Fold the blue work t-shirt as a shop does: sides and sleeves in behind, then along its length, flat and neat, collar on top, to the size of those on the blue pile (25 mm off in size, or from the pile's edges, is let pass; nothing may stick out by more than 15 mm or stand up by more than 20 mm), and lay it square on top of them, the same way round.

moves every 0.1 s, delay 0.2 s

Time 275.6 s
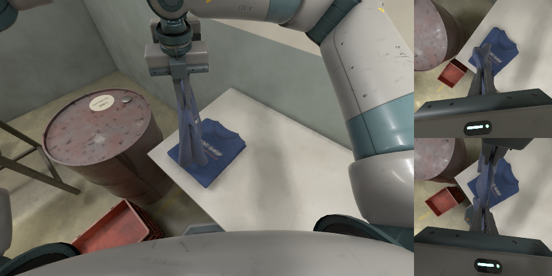C556 R483584334499600506599500514007e566529343 L479584365501600494599500514008e407515323 E495555

R516497511501494498500 L510497509500494498500
R522498513501493497500e518495497 L513498511501493497500
R526498516501491496500e523486494 L517497514501491497500
R532497520501490496500e527487493 L520498516501489496500
R535497522501488496500e528495494 L522497518501488496500
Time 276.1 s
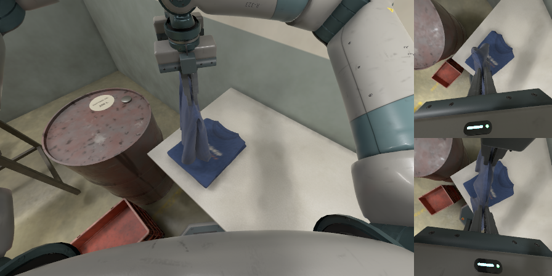C556 R489584338502600507598497521007e570529342 L482584369504600495598497521008e409515324 E495555

R538497524501488496500e533501494 L524498520502487496500
R540497526502487496500 L526498521502487496500
R541497528502487496500e532500492 L527498522502486496500
R542497529502486495500e532491489 L527497522503486495500
R541498529502487495500e531492489 L527497522503486495500
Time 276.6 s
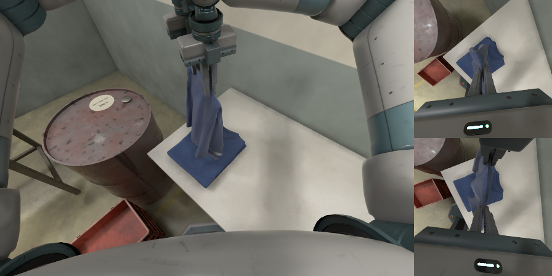C556 R503583348506599509593491536007e582525340 L491583377510599497592492537007e416516326 E495555

R540498528503487495500e529494489 L526498522503487496500
R537498527503488496500 L525498521503488496500
R535498527503489496500 L524499521503489496500
R533499526503491496500 L523499520503490496500
R531499526503492496500 L522499520503490496500e526505504
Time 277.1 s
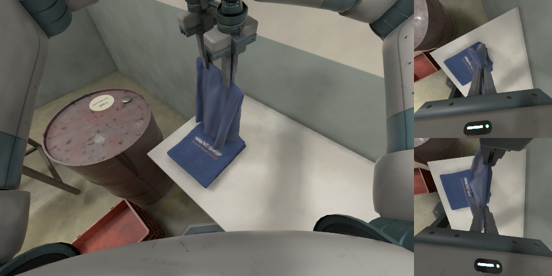C556 R519582360510599513584485552007e594523336 L501583387516599503584485553007e425518328 E495555

R529499525503492496500 L521499520503491496500
R529499526503492496500 L521499520503491497500
R528499526503492496500 L522499520504491497500
R529500527503492497500 L522499521504492497500
R528500527503492497500 L522499521504492496500
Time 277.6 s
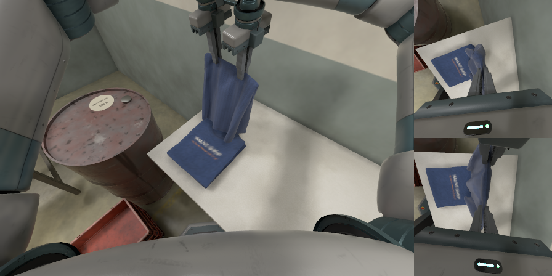C556 R531582370513598518577479560007e602525333 L510583395520598508575480563007e434519330 E495555

R528500526503493497500 L521500521503492496500
R526500525504493497500 L520500519503493497500
R524500523504494497500 L518501518503493497500
R522500521503495497500 L517500516503494497500
R520500519503495497500 L515500515503495497500
